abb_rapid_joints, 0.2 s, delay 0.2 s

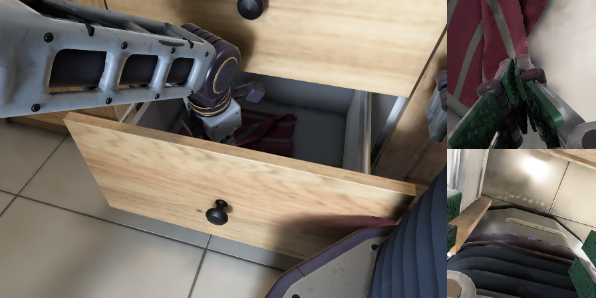R joints 27 16 -73 97 30 -90 72, 347 53 346, 0 0 -100, 0 -100 0, 112. L joints -8 37 -26 78 25 -41 -17, 419 399 161, 30 3 -95, -58 -79 -21, 2. Torso joints 34. Camera 26 261 616, 62 21 -75, 29 -96 -2
T_ROB_R: MoveAbsJ [27.0,15.6,-73.4,97.2,30.2,-90.5,71.7], vmax, fine, tool0;
T_ROB_R: g_MoveTo 111.9;
T_ROB_L: MoveAbsJ [-7.7,37.1,-25.6,78.3,25.5,-41.3,-17.0], vmax, fine, tool0;
T_ROB_L: g_MoveTo 1.7;
Set_torso [34.2];

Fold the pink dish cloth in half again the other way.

T_ROB_L: MoveAbsJ [-9.5,38.3,-26.7,80.2,11.5,-34.7,-18.3], vmax, fine, tool0;
T_ROB_L: g_MoveTo 0.0;
